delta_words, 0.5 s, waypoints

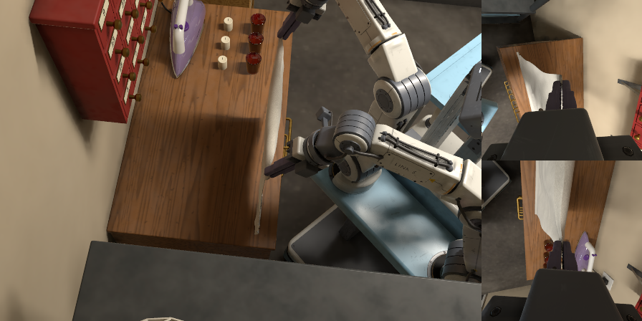R 129 1027 836, -34 94 3, -93 -34 10, 2. L 91 1031 467, -54 84 6, -83 -54 9, 2. Camera 1440, 2 90 43, 100 -2 0

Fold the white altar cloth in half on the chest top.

R right 19 near 1 tipright 4 close 2 L right 19 near 2 tipright 3 close 2
